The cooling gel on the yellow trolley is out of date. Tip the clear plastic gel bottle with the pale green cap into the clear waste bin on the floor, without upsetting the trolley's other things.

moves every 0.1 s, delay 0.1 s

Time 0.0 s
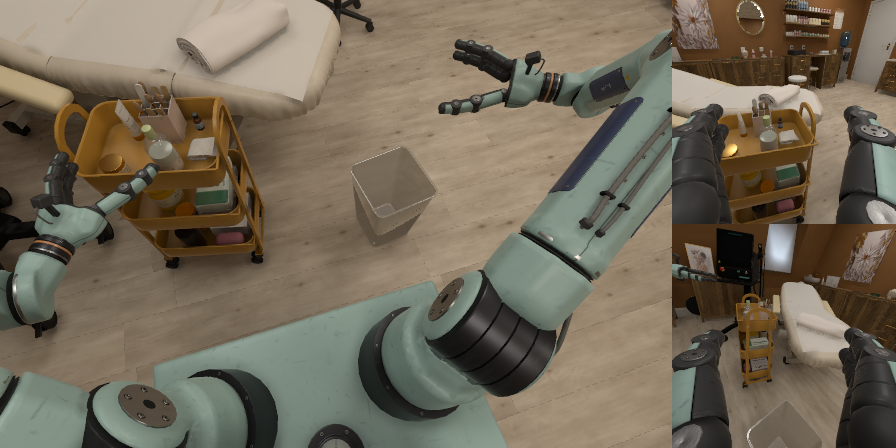C563 R566641415406513532532493595152t500408677i515590678m485590678e605568336 L383645357514512598599495487152t500592677i515409678m485409678e363551268

hold
R493499499t500504500i500497500m500497500
R482499498t500507500i500493500m500493500
R468497497t500510500i500490500m500490500
R455497496t500510500i500490500m500490500
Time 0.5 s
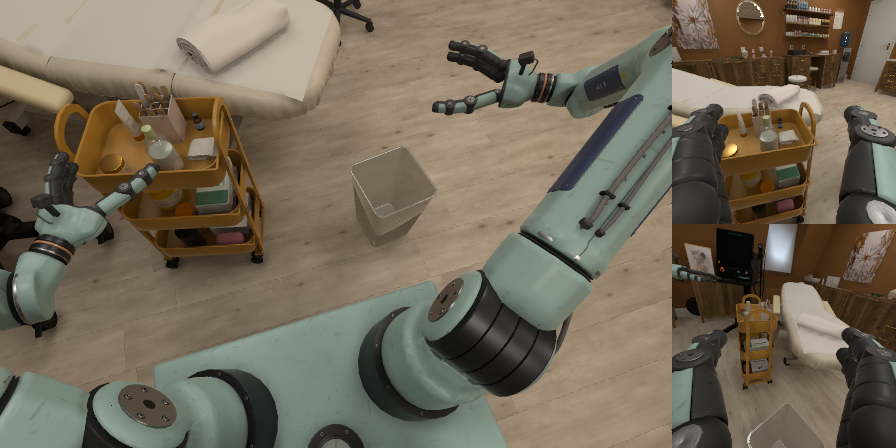C563 R560641415406513532532493595148t500414677i515585679m485585679e604567336 L383645357514512598599495487152t500592677i515409678m485409678e363551268

R448496496t500509500i500490500m500490500
R446496495t500507500i500490500m500490500
R446496495t500506499i500490499m500490499
R445496495t500506499i500490499m500490499
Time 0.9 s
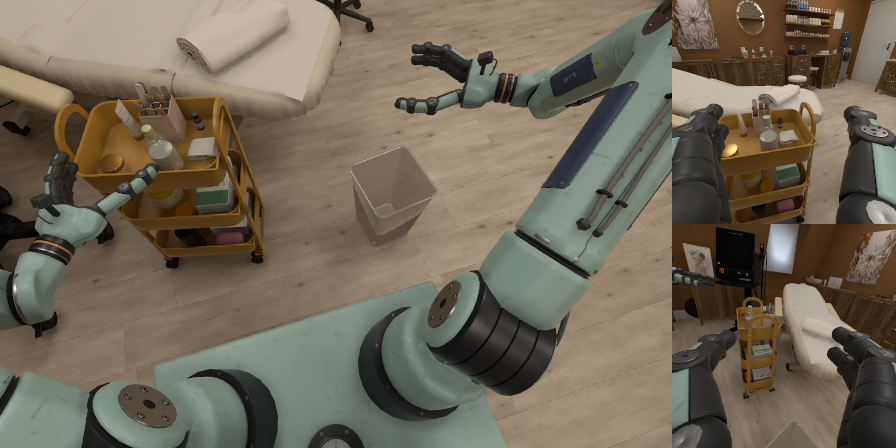C563 R538639413406513532532493595124t500425677i515572679m485572679e597560337 L383645357513512598599495487152t500592677i515409678m485409678e363551268

R444496495t500506500i500490500m500490500
R445496495t500507500i500495500m500495500
R446496495t500508500i500496500m500496500
R445495495t500499500i500497500m500497500
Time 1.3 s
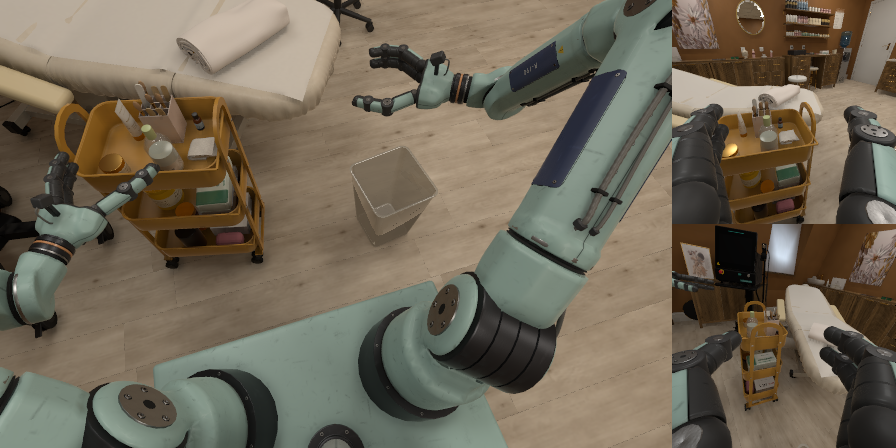C563 R514638411406513532532493595106t500433677i515562678m485562678e589555339 L383645357513512598599495487152t500592677i515409678m485409678e363551268

R445496495499501498500t500508501i500489500m500489500
R445496495498502497500t500499500i500499500m500499500
R445495494497503496500t500504500
R445496494497503495500
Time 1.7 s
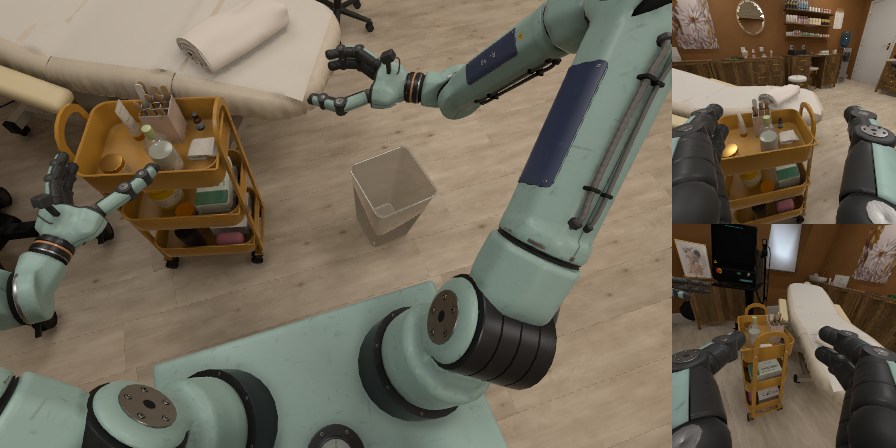C563 R490636410407516533533494594097t500437677i515556678m485556678e579552342 L383645357513512598599495487152t500592677i515409678m485409678e363551268

R445498494497503494500
R445500495496504493500
R445501495495505493500
R445503494495505492500
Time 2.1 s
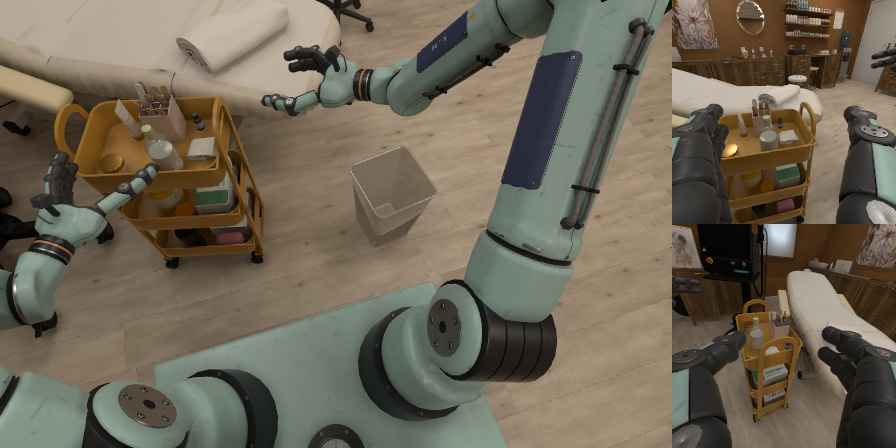C563 R466636408411526537537496593098t500438677i515559678m485559678e566547343 L383645357513512598599495487152t500592677i515409678m485409678e363551268

R445507494496505492500
R445509495496505492500
R446512495495505492500
R447515495495505492500
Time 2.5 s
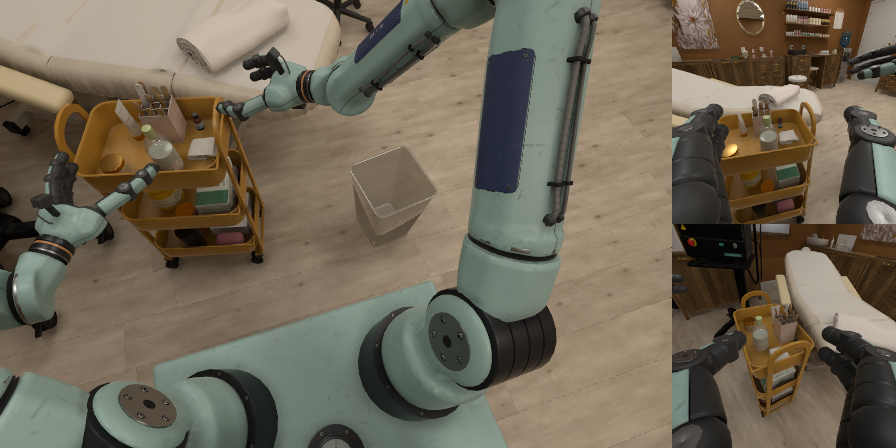C563 R442639405416538540542499591098t500438677i515559678m485559678e548544344 L383645357513512598599495487152t500592677i515409678m485409678e363551268

R448519496495506492500
R450522496496506492500
R451525496496505492500
R453528496496505492500
